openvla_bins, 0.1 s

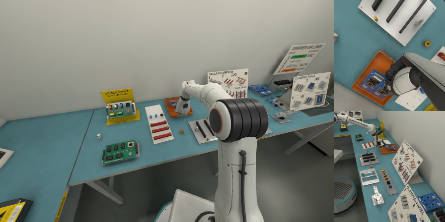R 113 -55 933, -22 -18 96, 13 97 21, 0, tips 21 57 175, 33 73 177, 8 74 176, -14 61 79, -31 59 72. Base. Head 18 42. Camera 667, 0 -74 -67

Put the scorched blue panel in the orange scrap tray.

129 132 130 115 131 126 0 128 128 128 128 128 128 128 128 128 128 128 128 128 128 128 128 128 128 128 128
